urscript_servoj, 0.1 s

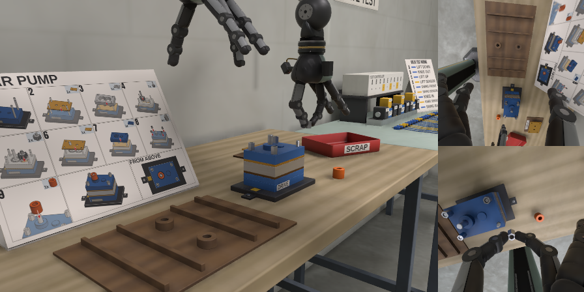R joints 94 19 -119 114 -63 -7 -74, 407 -72 151, 0 0 -100, -24 -97 0, 8, tips 0 -13 144, 23 104 128, 0 13 145, -23 105 127. L joints 112 54 -113 127 -78 7 -19, 426 254 292, 0 0 -100, 100 0 0, 126, tips 0 76 145, 23 -103 129, 0 -74 147, -23 -103 129. Torso joints 927. Base. Camera -32 737 287, 65 -73 -21, -75 -66 -1
servoj([1.6438, 0.3370, -2.0693, 1.9948, -1.1032, -0.1276, -1.2895]) # right
rq_move(238) # right
set_thumb([0.000, -0.013, 0.144]) # right
set_index([0.023, 0.104, 0.128]) # right
set_middle([0.000, 0.013, 0.145]) # right
set_ring([-0.023, 0.105, 0.127]) # right
servoj([1.9586, 0.9343, -1.9765, 2.2138, -1.3619, 0.1241, -0.3281]) # left
rq_move(0) # left
set_thumb([0.000, 0.076, 0.145]) # left
set_index([0.023, -0.103, 0.129]) # left
set_middle([0.000, -0.074, 0.147]) # left
set_ring([-0.023, -0.103, 0.129]) # left
set_torso([0.927])
set_base([0.000, 0.000, 0.0000])

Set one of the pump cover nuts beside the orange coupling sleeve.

servoj([1.6270, 0.3836, -2.0511, 2.0270, -1.1280, -0.1511, -0.9001]) # right
rq_move(255) # right
set_thumb([0.000, -0.005, 0.142]) # right
set_index([0.023, 0.103, 0.128]) # right
set_middle([0.000, 0.004, 0.142]) # right
set_ring([-0.023, 0.106, 0.126]) # right
servoj([1.9661, 0.9333, -1.9808, 2.2147, -1.3608, 0.1286, -0.3271]) # left
set_ring([-0.023, -0.102, 0.129]) # left
set_torso([0.925])
set_base([0.000, 0.000, -0.0001])
